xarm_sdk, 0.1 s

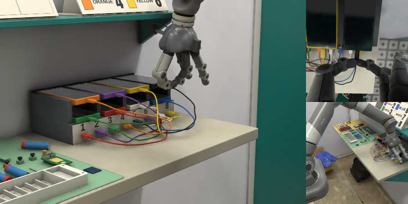R 716 101 100, 24 -1 -97, 7 -100 3, 0, tips 0 -12 159, 30 114 166, 0 8 161, -30 117 163. Camera -203 1061 352, 70 -68 -22, -70 -72 -1
arm.set_servo_cartesian([715.7, 100.6, 100.4, 178.2, -13.7, 4.4])
arm.set_gripper_position(0)
arm.move_thumb(0.0, -12.4, 158.6)
arm.move_index(30.3, 114.3, 165.7)
arm.move_middle(0.0, 8.3, 161.3)
arm.move_ring(-30.3, 117.4, 162.9)

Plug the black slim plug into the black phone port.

arm.set_servo_cartesian([718.1, 100.9, 101.3, 178.2, -14.2, 4.1])
arm.move_thumb(0.0, -9.5, 157.4)
arm.move_index(30.3, 119.5, 161.0)
arm.move_middle(0.0, 3.0, 159.0)
arm.move_ring(-30.3, 115.5, 164.0)
